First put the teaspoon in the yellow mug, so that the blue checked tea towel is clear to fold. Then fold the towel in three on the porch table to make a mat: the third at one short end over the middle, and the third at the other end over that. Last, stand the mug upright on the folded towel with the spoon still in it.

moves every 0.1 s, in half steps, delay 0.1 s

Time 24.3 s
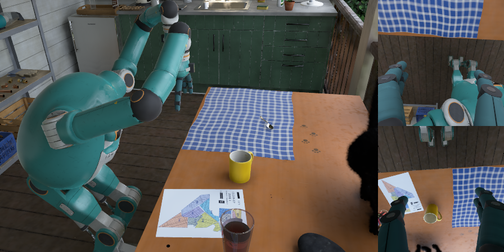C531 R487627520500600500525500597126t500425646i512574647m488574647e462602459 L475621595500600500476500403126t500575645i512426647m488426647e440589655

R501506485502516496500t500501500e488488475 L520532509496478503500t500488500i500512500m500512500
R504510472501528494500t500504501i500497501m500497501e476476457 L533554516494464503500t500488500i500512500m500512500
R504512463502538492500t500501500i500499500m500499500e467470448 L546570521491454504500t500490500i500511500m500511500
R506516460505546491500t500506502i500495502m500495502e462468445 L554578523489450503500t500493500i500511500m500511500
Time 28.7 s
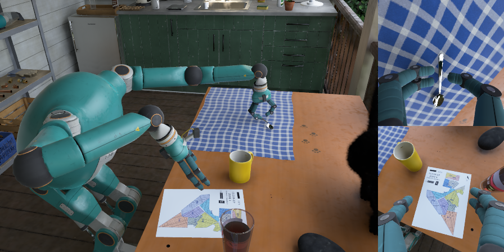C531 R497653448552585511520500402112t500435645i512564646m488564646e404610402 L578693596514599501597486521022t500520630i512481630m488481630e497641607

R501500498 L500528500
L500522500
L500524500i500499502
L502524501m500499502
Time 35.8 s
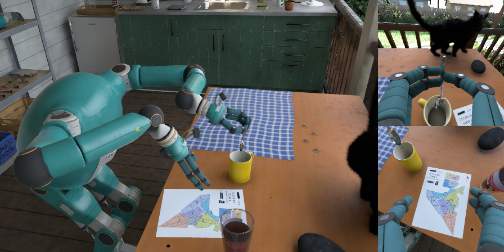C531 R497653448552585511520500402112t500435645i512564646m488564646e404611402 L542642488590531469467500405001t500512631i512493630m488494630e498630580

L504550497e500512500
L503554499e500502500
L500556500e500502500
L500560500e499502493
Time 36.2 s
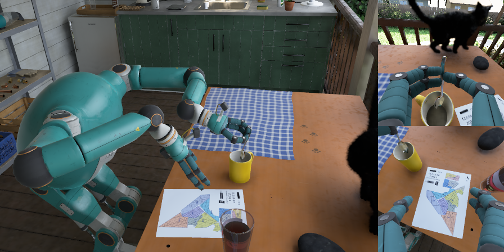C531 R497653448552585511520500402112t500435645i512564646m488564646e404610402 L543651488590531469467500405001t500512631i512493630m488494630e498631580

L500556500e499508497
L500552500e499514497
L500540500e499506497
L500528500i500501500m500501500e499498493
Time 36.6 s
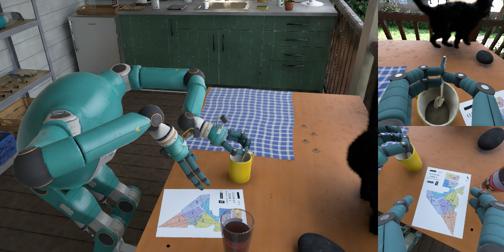C531 R497653448552585511520500402112t500435645i512564646m488564646e404610402 L543664488590531469467500405001t500512631i512493630m488494630e497633579

L500510500t500499499
Lt500501500i500499500m500499500
L500500500t500502500i500498500m500498500
Lt500504500i500496500m500496500
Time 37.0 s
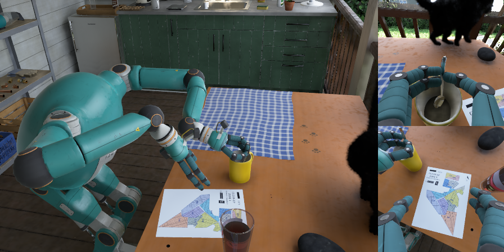C531 R497653448552585511520500402112t500435645i512564646m488564646e404611402 L543666488590531469467500405002t500512631i512493630m488494630e497633579

Lt500505500i500495500m500494500
Lt500511499i500487500m500485500
Lt500512499i500485501m500484501
Lt500509499
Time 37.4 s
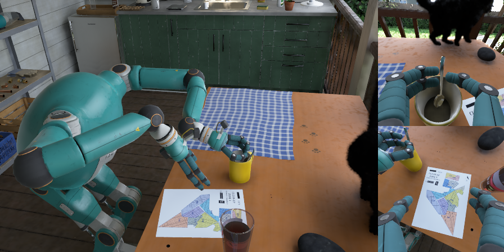C531 R497653448552585511520500402112t500435645i512564646m488564646e404611402 L543667488590531469467500405013t500518630i512487630m488488630e497633579

Lm500493500
Lt500501500i500497500
hold
hold
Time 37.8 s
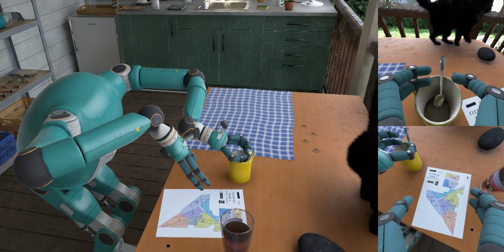C531 R497653448552585511520500402112t500435645i512564646m488564646e404611402 L543667488590531469467500405035t500527630i512475631m488475630e497633579

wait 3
L497492501t500501500i500499500m500499500
L495482502t500503500i500496500m500497500
L492470502
L488460505t500503500m500497500
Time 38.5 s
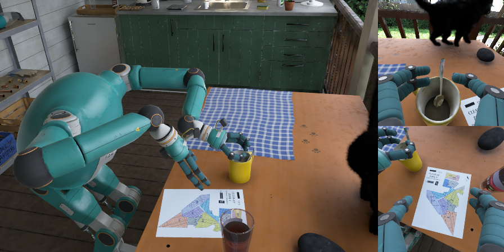C531 R497653448552585511520500402112t500435645i512564646m488564646e404611402 L542663488590531469467500406039t500529630i512472631m488473631e498631579

L480450507t500505501i500495501m500495501
L472448510t500503500i500497500m500497500
L465452513t500506505i500493506m500493506
L463460514t500503503i500495505m500495505
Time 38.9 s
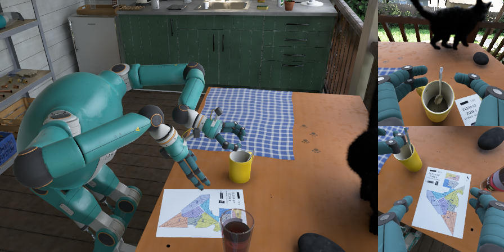C531 R497653448552585511520500402112t500435645i512564646m488564646e404611402 L536652490590531469467500406048t500533631i512468632m488468632e497625581

L469470510t500506507i500494507m500494507
L478482506t500504504
L489492503m500498502
L497496501
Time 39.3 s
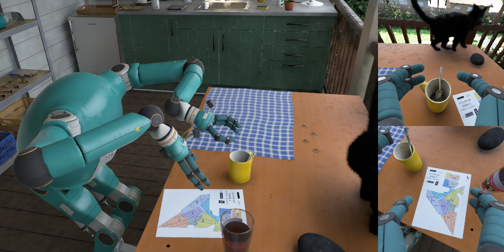C531 R497653448552585511520500402112t500435645i512564646m488564646e404611402 L531648492590531469467500405060t500539637i512461639m488462639e497622582

hold
hold
hold
Lt500505504i500496503m500495504
Lt500517509i500484508m500484508
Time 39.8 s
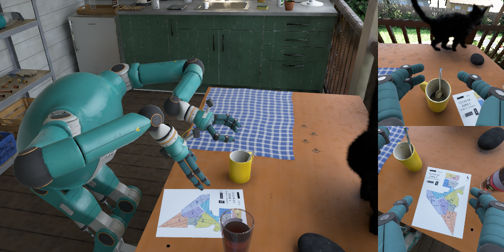C531 R497653448552585511520500402112t500435645i512564646m488564646e404611402 L531648492590531469467500405061t500539637i512461639m488462639e497622582

Lt500526509i500473508m500473508
Lt500527505i500475505m500476505
Lt500517501i500480500m500480501
Lt500509499
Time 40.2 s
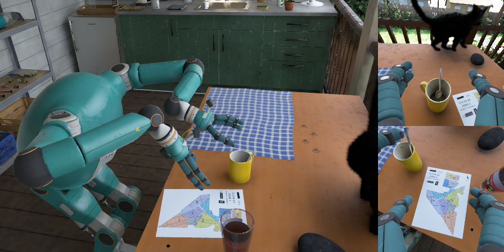C531 R497653448552585511520500402112t500435645i512564646m488564646e404611402 L531648492590531469467500405122t500570647i512431647m488431647e497622582

Lt500505498m500495499
Lt500503499
L502500501t500501499i500501500m500501499
L504500509501500503500m500501500
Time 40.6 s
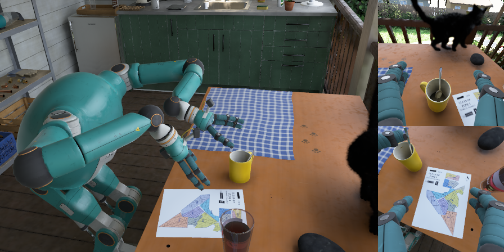C531 R497653448552585511520500402112t500435645i512564646m488564646e404611402 L531648492590531469467500405126t500574645i512426646m488427647e497622582

L512500520503500506500t500497500i500504500m500503500
L521498537505500512500t500492503i500506502m500506502
L529496548505498516500t500496500i500503500m500503500
R501500503 L532496554506498519500t500496501i500503501m500503501e500480555
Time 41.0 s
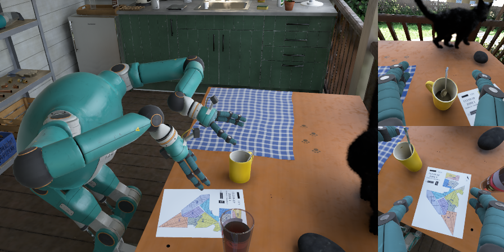C531 R497653448552585511520500402112t500435645i512564646m488564646e404611402 L535648499587539471468500405120t500569647i512431648m488431647e498621590

R502502505 L534500558507498520500t500488502i500510502m500510502e494480556
R507506513500500496500 L537500557507498520500t500498499i500503499m500503499
R514510521502500492500 L539504553507498520500t500498499i500505499m500506499
R521512532504500489500 L539506549507498520500t500502498i500500498m500500498
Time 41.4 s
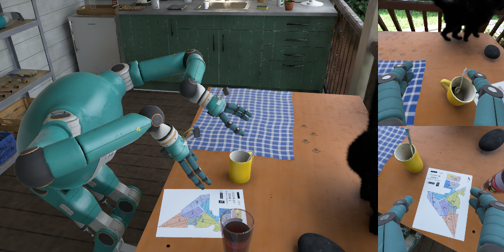C531 R499654450555583511520501402112t500435645i512564646m488564646e405611403 L543648511581553474470500405109t500564646i512437648m488438647e497617601

R524516540503498486500 L539510546506498522500t500496499i500502499m500503499
R526518544503498486500 L540514543506498522500t500498499i500504499m500504499
R525518546503498486500 L542518539507498520500t500493500i500504500m500505500
R527518547503498486500 L543522533507498520500t500497500i500505500m500505500
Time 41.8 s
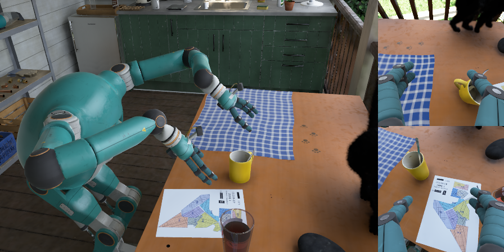C531 R504657459562578514521501402112t500435645i512564646m488564646e409612403 L550651520572565478471500404103t500561645i512441646m488442646e496617606

R528518545504500484500e532506508 L544526529507498520500t500493500i500505500m500506500
R526518544504500484500 L544532524509498521500t500492500i500505500
R526516544502498483500 L545534522509496521500t500491500i500505500m500506500
R526518544503498486500 L547538519507496520500t500493500i500505500m500506500
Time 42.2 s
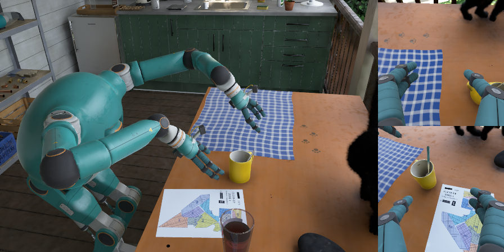C531 R510661470571568517522501403112t500435645i512564646m488564646e419615406 L561658527560579484473501404087t500551646i512447646m488448646e497619604

R527518547503498486500 L547542514508498518500t500495500i500505500m500506500
R527518547504498484500 L549544511508498518500t500501500i500505500m500505500
R526518544504498484500 L548546508507496520500t500501500i500505500
R525516541503500486500 L547546505508496518500t500499500
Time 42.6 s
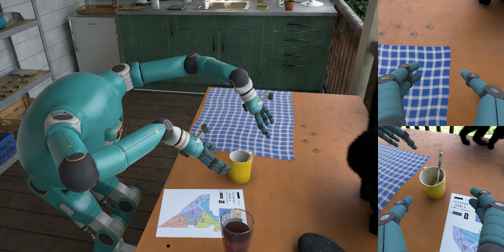C531 R516664479577561519524501403112t500435645i512564646m488564646e426620408 L570667529549587489474503403079t500548646i512452646m488454646e498622598

R522516539503500486500 L544542503507498516500t500500499m500502500
R516512529501498489500 L533532502505498512500t500492500i500507500m500507500
R510506519501498494500e516528509 L521522503503498506500t500498500i500501500m500500501
R506502510502500496500 Lm500498500
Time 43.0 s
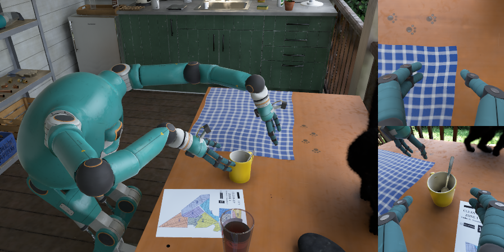C531 R520667487582554521525500403112t500435645i512564646m488564646e434628411 L578676530538592494475504403070t500544645i512457646m488458647e497627580

L504502502t500502500
L502500501500500500500
L502500501i500499500
hold
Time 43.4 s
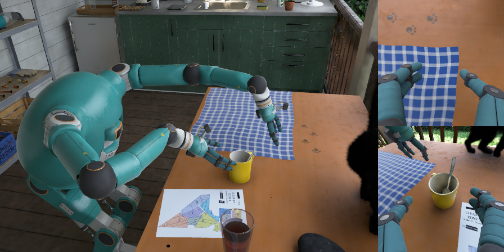C531 R521667487582553521525501403112t500435645i512564646m488564646e434629412 L578676530538592494475504403074t500546645i512455646m488455646e497627580

R500502500t500501500i500499500m500499500
R509508500e505518503
R519518503t500502500e511536506
R531528506t500505501i500496501m500496501e517552511
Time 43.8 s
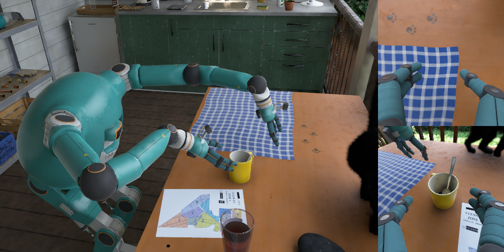C531 R523669487582553521525501403110t500436645i512563646m488563646e435633412 L578676530538592494475504403074t500546645i512455646m488454646e497627580

R540534506t500503500i500496500m500496500e523550520
R539536508t500505501i500495501m500495501
R536530509t500513501i500490501m500490501
R532524508t500502500i500497500m500497500
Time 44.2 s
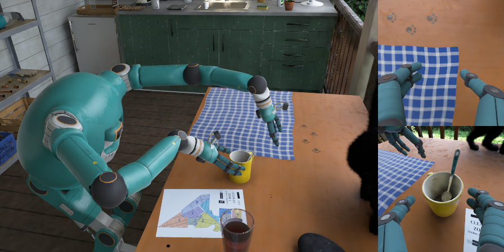C531 R531677489582553521525501403097t500443646i512557647m488557647e440641416 L578676530538592494475504403074t500546645i512455646m488454646e497627580

R528518506t500500499i500498499m500498499
R520514504t500495499i500501499
R514510503t500506500i500494500m500494500
R508504502t500501500i500500499m500500499
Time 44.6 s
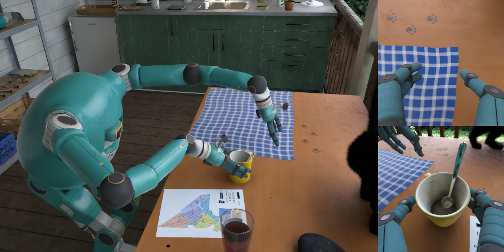C531 R536680490582553521525500403094t500443646i512554647m488554647e443644419 L578676530538592494475504403074t500546645i512455646m488454646e497627580

Ri500501500m500501500
hold
Rt500503499i500495500m500495500
Rt500511500i500488500m500488500
Rt500511500i500488500m500488500
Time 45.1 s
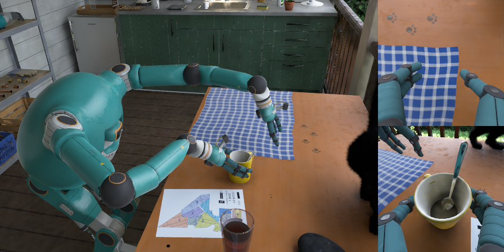C531 R536680490582553521525501403089t500446645i512552647m488552646e443644419 L578676530538592494475504403074t500546645i512455646m488454646e497627580

Rt500509500i500488500m500488500
Rt500505500i500495500m500502500
Rt500497500m500497500
Rt500509499i500490499m500488499
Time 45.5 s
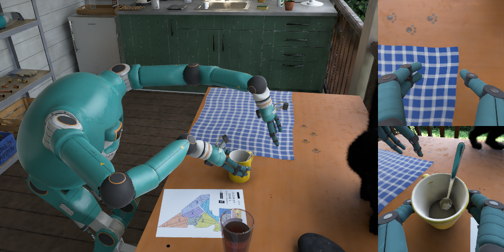C531 R536680490582553521525501403073t500454646i512543647m488546647e443644419 L578676530538592494475504403074t500546645i512455646m488454646e497627580

Rt500521498i500481498m500479498
Rt500525496i500480497m500479497
Rt500530494i500477496m500476496
Ri500477496m500475496
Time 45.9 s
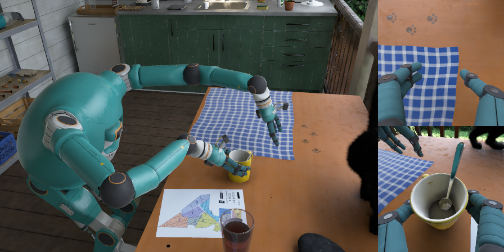C531 R536680490582553521525501403069t500455645i512540646m488542646e443644419 L578676530538592494475504403074t500546645i512455646m488454646e497627580

hold
hold
R496488500
R492474498
R489454496e495470493
